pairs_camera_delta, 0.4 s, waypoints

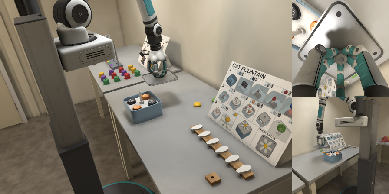R 76 -127 1344, 14 88 45, 99 -16 0, 24, tips 0 -20 145, 20 -6 146, 13 17 146, -11 16 145, -19 -6 145. Base. Camera 686, -14 -88 -45

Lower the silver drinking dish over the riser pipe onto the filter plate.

position x=-113 y=+67 z=-79 rotation rx=-1.4 ry=-7.2 rz=-3.5 grip=-14 thumb thumb_x=+1 thumb_y=+16 thumb_z=-9 index index_x=-25 index_y=+8 index_z=-16 middle middle_x=-16 middle_y=-22 middle_z=-17 ring ring_x=+14 ring_y=-19 ring_z=-15 little little_x=+21 little_y=+9 little_z=-14 | base forward=+0 left=+0 turn_left=+0.0
